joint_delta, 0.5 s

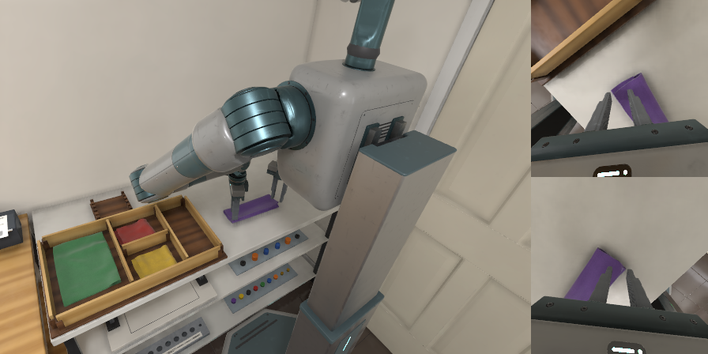R joints 58 44 -106 114 51 -65 -36, 420 -206 43, 0 4 -100, -88 -47 -1, 32. L joints 46 19 -89 103 46 -86 -32, 429 19 40, 0 -1 -100, 90 -44 1, 37. Torso joints 929. Base. Camera -319 550 855, 62 -56 -56, -60 -79 12

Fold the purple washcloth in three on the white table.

R504487491502490475500505 L502498486515498497478500
